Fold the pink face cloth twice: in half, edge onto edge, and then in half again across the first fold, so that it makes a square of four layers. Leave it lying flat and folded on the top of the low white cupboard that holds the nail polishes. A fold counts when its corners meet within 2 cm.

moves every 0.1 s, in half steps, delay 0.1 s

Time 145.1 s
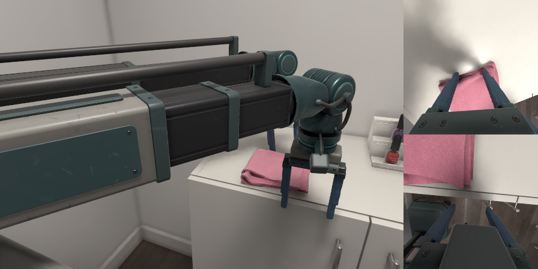C524 R551593362503600506591500458075e527530346 L554592415513599490579484441058e524530411

R535492507517500494500
R533490512517500494500
R530490518516502492500
R524488526518500491500
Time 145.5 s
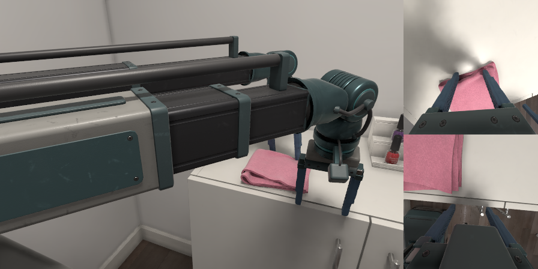C524 R558591364508598518591501458075e531530342 L554592415513599490579484441058e524530411

R521486528516500492500
R517488529512500494500
R514492531509500495500
R511494530
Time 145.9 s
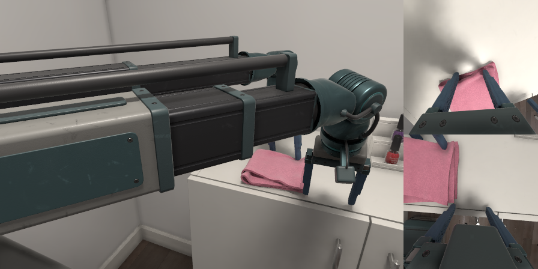C524 R563589370513595529591500458075e532530341 L554592415513599490579484441058e524530411

R507496528
R504498521
R501498511
R500498504
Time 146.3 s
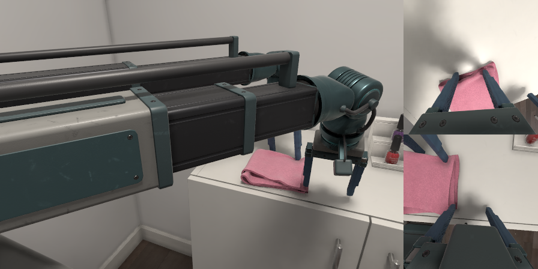C524 R565589376514594531591500458075e534530345 L554592415513599490579484441058e524530411

hold
hold
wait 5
R498498501498500501500
R495502503494500501500
